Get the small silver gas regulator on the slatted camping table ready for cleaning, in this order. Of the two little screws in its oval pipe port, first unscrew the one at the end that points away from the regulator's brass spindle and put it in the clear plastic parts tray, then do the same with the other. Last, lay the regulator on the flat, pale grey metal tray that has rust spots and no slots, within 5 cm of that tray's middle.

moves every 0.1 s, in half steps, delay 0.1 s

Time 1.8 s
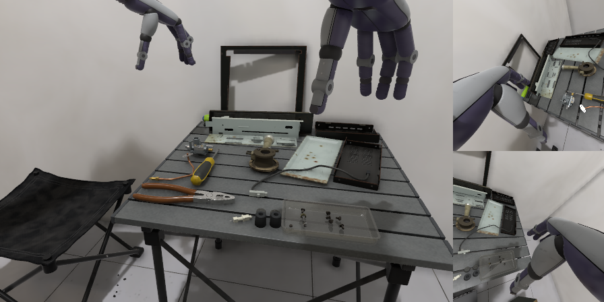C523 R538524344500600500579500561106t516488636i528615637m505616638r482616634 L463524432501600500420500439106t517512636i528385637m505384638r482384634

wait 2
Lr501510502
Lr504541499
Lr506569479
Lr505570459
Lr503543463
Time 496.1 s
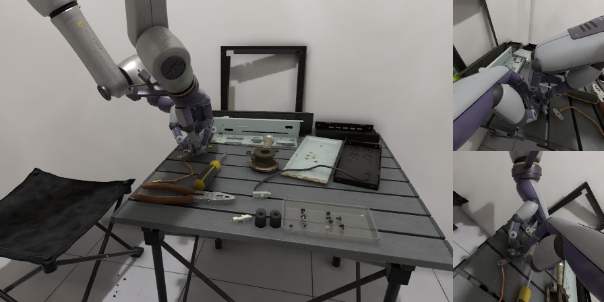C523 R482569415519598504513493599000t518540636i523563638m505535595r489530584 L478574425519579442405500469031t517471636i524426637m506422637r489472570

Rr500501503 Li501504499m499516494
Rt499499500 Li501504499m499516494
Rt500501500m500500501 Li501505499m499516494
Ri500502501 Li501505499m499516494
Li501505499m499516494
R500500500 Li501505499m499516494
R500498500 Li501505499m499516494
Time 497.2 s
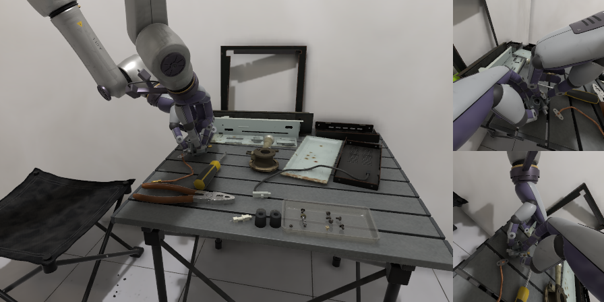C523 R482567415519598504513493599000t517536637i524567639m506537599r489531588 L478574425519579441405500469031t517471636i524426637m506422637r489472570

R506474495i500499499 Li501505499m499516494
R508466488 Li501505499m499516494
R509462481 Li501505499m499516494
R511454476 Li501505499m499516494
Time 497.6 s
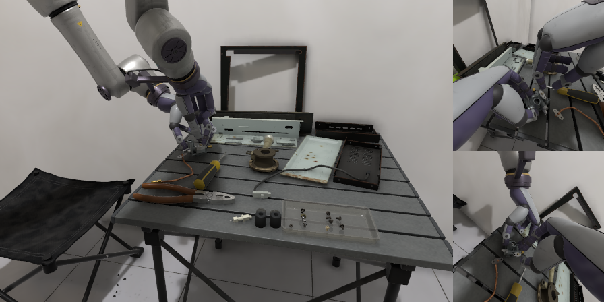C523 R483560413519598504513493599000t517536637i524566638m505537599r489531588 L478574425519579441405500469031t517471636i524426637m506422637r489472570

R511454476 Li501505499m499516494
R509462481 Li501505499m499516494
R506474483 Li501505499m499516494
R503488492 Li501505499m499516494
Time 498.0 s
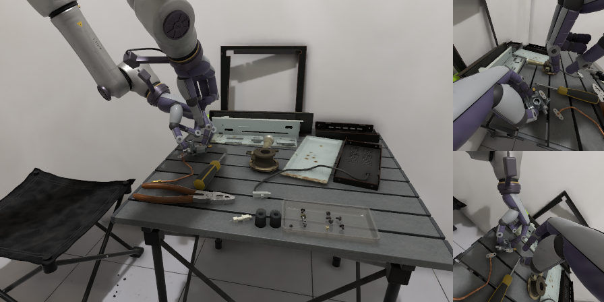C523 R485551409519598505513493599000t517536637i524566638m506537599r489531588 L478574425519579441405500469031t517471636i524426637m506422637r489472570

R501498499 Li501505499m499516494
Li501505499m499516494
Li501504499m499516494
Ri500501501 Li501504499m499516494
Rt500494501i501509502 Li501505499m499516494
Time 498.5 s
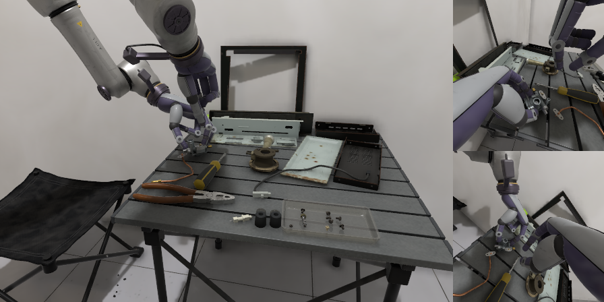C523 R486550408519598504513493599000t517536637i524566638m505537599r489531588 L478574425519579441405500469031t517471636i524426637m506422637r489472570

Rt499479503i502525504 Li501505499m499516494
Rt500464501i504539501 Li501505499m499516494
Rt500459498i504539497 Li501505499m499516494
Rt500470496 Li501505499m499516494
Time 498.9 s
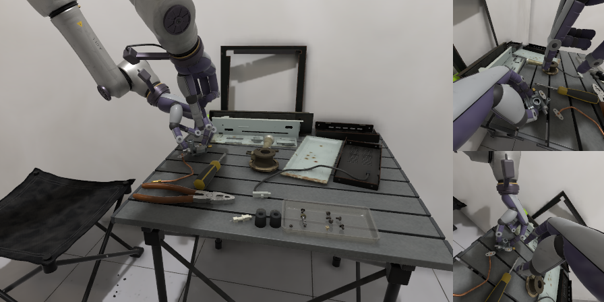C523 R486550408519598504513493599039t516511640i527597642m505537599r489531588 L478574425519579441405500469031t517471636i524426637m505422637r489472570

Li501504499m499516494
Li501504499m499516494
Li501505499m499516494
Rt500506501i499496501 Li501505499m499516494
Rt500511501i499490501 Lt497480494i501505499m499516494
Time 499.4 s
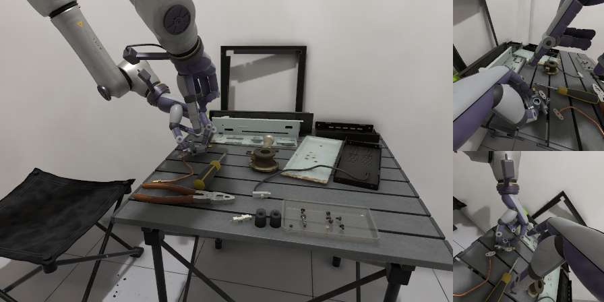C523 R486550408519598504513493599070t516488636i528614638m505537599r489531588 L478574425519579441405500469031t517471636i524426637m505422637r489472570

Rt501513501i499487501 Li501505499m499516494
Rt500511500i499489500 Li501505499m499516494
Rt500509499i499491500 Li501505499m499516494
Rt500509493i499491494 Li501505499m499516494
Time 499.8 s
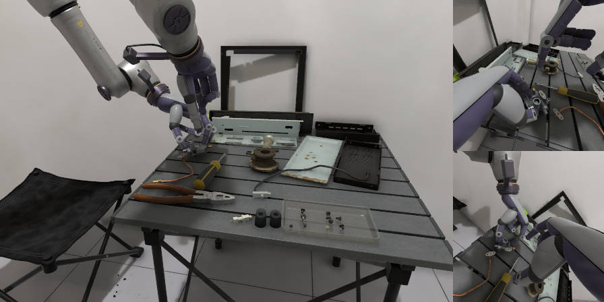C523 R486550408519598504513493599049t517503637i527600639m506537599r489531588 L478574425519579442405500469031t517471636i525426637m505422637r489472570

Rt500511485i499491489 Li501505499m499516494
Rt500513480i499490481 Li501505499m499516494
Rt500511484i499488480 Li501505499m499516494
Rt500511490i499489486 Li501505499m499516494
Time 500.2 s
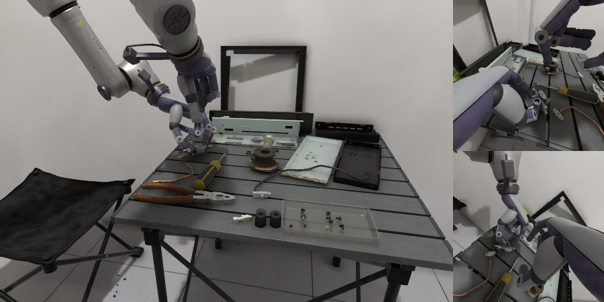C523 R486550408519598504513493599027t517518621i526587625m505537599r489531588 L478574425519579442405500469031t517471636i524426637m505422637r489472570

Rt500510495i499489493 Li501505499m499516494
Rt500511497i499491498 Li501505499m499516494
Rt500510499i499488500 Li501505499m499516494
Rt500501499i500498499m500500499r500500499 Li501505499m499516494
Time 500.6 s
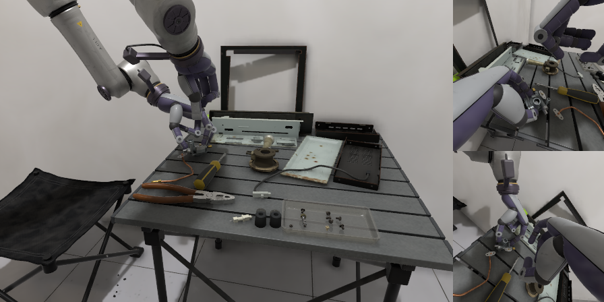C523 R486550408519598504513493599008t517531613i525574614m506537599r489531588 L478574425519579442405500469031t517471636i524426637m506422637r489472570

Rt501505497i500493496m500498496r500499496 Li501505499m499516494
Rt500498500i500497500m500499500r500499500 Li501505499m499516494
Rt500501500m500500501r500500501 Li501505499m499516494
Rt500501501i500499502 Li501505499m499516494
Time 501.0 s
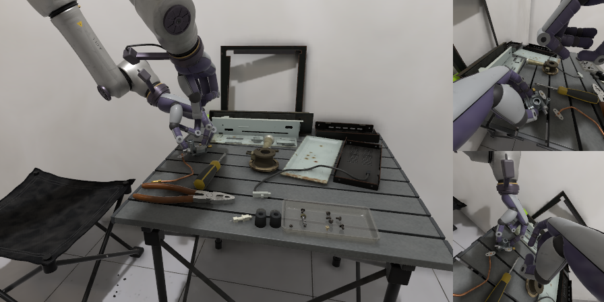C523 R486550408519598504513493599000t518534612i525567613m506535597r489530587 L478574425519579442405500469031t517471636i524426637m506422637r489472570

Rt501505499i500496498m500500499r500500499 Li501505499m499516494
Rt501511495i499489493m500498495r500499495 Li501505499m499516494
Rt500501500i500499500m500501500r500501500 Li501505499m499516494
Ri500504503m500501502r500501502 Li501505499m499516494
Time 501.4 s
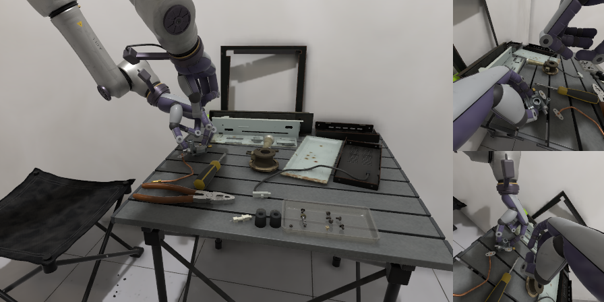C523 R486550408519598504513493599000t518541610i524560610m506535596r489530585 L478574425519579442405500469031t517471636i524426637m505422637r489472570

Rt499495503 Li501505499m499516494
Li501505499m499516494
Li501505499m499516494
R500502500500498500500 Li501505499m499516494
R500512506501494499500 Li501505499m499516494
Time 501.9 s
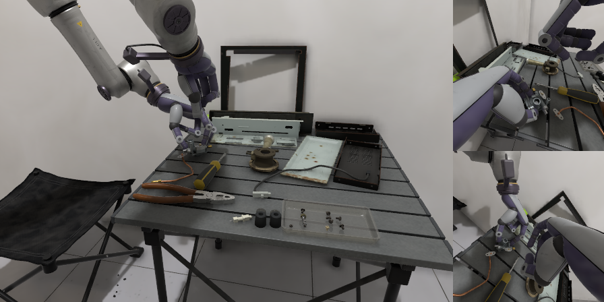C523 R486550408519598504513493599000t517537613i524566614m505536599r489531588 L478574425519579442405500469031t517471636i524426637m506422637r489472570

R497524511501490499500 Li501505499m499516494
R496538517499486499500 Li501505499m499516494
R498546521500482497500 Li501505499m499516494
R498548521501480499500 Li501505499m499516494
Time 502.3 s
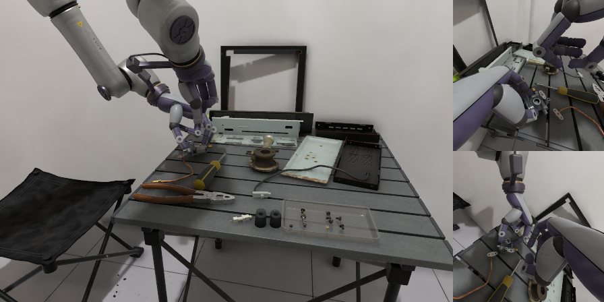C523 R485555410520598506505493600000t517537613i524566614m505536599r489531588 L478574425519579442405500469031t517471636i524426637m506422637r489472570

R496544520501482499500 Li501505499m499516494
R498538515501486499500 Li501505499m499516494
R499532514501492499500 Li501505499m499516494
R501526510 Li501505499m499516494
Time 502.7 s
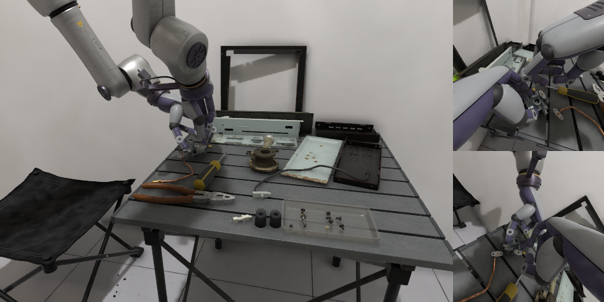C523 R485565415520598509492493599000t517537613i524566614m505536599r489531588 L478574425519579442405500469031t517471636i524426637m505422637r489472570

R500522506 Li501505499m499516494
R501516504 Li501505499m499516494
R500512503 Li501505499m499516494
R500506503 Li501505499m499516494
